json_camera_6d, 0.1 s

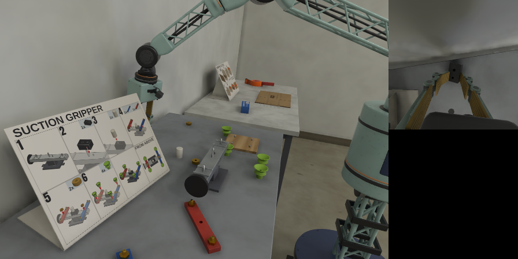R -238 11 1129, -19 87 45, 59 -26 76, 50. Base. Camera 500, 6 -92 -38
{"arm": {"position": [-0.238, 0.011, 1.129], "rotation": [-0.781, -0.409, 0.471, 0.595, -0.258, 0.761], "gripper": 0.050}, "base": [0.000, 0.000, 0.000]}

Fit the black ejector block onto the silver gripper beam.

{"arm": {"position": [-0.236, 0.018, 1.131], "rotation": [-0.782, -0.409, 0.470, 0.596, -0.270, 0.757], "gripper": 0.047}, "base": [0.000, 0.000, 0.000]}
